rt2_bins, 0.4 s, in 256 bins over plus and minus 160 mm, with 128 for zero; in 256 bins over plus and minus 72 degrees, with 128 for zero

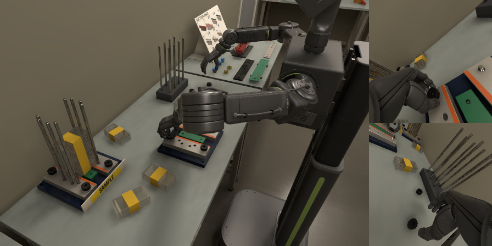R 496 -309 88, 0 0 -100, 78 63 0, 45, tips 13 11 105, 17 69 105, 3 69 105, -11 69 102, -23 71 91. L 468 228 52, 0 0 -100, -98 -17 0, 19, tips 13 -23 104, 20 -55 105, 4 -54 105, -8 -35 47, -18 -35 42. Base. Camera 103 882 691, 33 -72 -61, -91 -42 1

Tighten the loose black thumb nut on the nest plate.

0 128 128 128 128 128 128 111 128 128 128 128 128 128 128 128 128 128 128 128 128 128 128 128 129 128 128 128 122 243 128 128 128 128 128 128 128 128 128 128 128 128 128 128 128 128 128 128
